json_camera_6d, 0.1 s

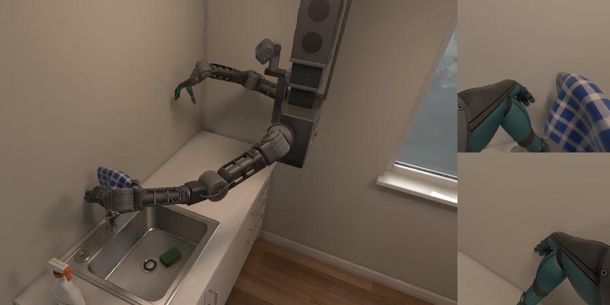R -244 -294 1710, -6 83 55, -91 -27 30, 96, tips 15 -12 123, 21 106 124, 4 106 125, -13 107 122. L -479 187 1187, -19 45 87, 91 42 -2, 83, tips 15 2 125, 21 -96 126, 4 -96 125, -12 -96 121. Base. Camera 2060, 6 -83 -55
{"right": {"position": [-0.244, -0.294, 1.710], "rotation": [-0.402, 0.485, -0.777, -0.914, -0.272, 0.302], "gripper": 0.096, "thumb": [0.015, -0.012, 0.123], "index": [0.021, 0.106, 0.124], "middle": [0.004, 0.106, 0.125], "ring": [-0.013, 0.107, 0.122]}, "left": {"position": [-0.479, 0.187, 1.187], "rotation": [0.374, -0.789, 0.487, 0.908, 0.419, -0.017], "gripper": 0.083, "thumb": [0.015, 0.002, 0.125], "index": [0.021, -0.096, 0.126], "middle": [0.004, -0.096, 0.125], "ring": [-0.012, -0.096, 0.121]}, "base": [0.000, 0.000, 0.000]}

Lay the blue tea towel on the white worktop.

{"right": {"position": [-0.244, -0.294, 1.710], "rotation": [-0.402, 0.485, -0.777, -0.914, -0.272, 0.302], "gripper": 0.096, "thumb": [0.015, -0.012, 0.123], "index": [0.021, 0.106, 0.124], "middle": [0.004, 0.106, 0.125], "ring": [-0.013, 0.107, 0.122]}, "left": {"position": [-0.479, 0.188, 1.189], "rotation": [0.374, -0.788, 0.488, 0.907, 0.421, -0.016], "gripper": 0.083, "thumb": [0.015, 0.003, 0.125], "index": [0.021, -0.096, 0.126], "middle": [0.004, -0.096, 0.125], "ring": [-0.012, -0.096, 0.121]}, "base": [0.000, 0.000, 0.000]}
